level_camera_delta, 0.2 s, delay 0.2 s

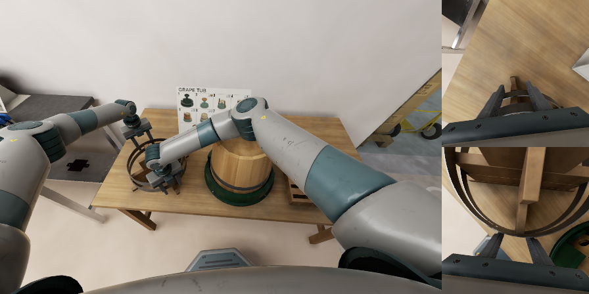R -222 718 326, -2 100 3, 79 0 61, 61. L -405 717 562, 3 100 -3, 79 0 61, 60. Base. Head -5 52. Camera 786, 0 79 62, 100 0 0

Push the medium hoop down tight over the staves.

R495426508501500501500 L507428493499500499499 B500500500
